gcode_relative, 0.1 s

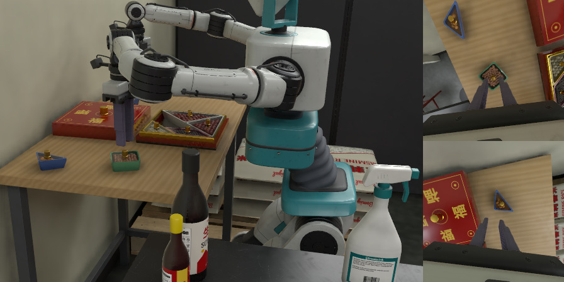R 583 -305 98, 3 -1 -100, -35 -94 0, 32. L 449 175 79, 0 0 -100, -17 -99 0, 31. Base. Camera 3 1379 562, 16 -92 -36, -98 -18 3

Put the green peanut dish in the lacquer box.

T1 G91 G1 X10.3 Y-9.3 Z-0.4 A-0.2 B-0.4 C0.0 S32.0
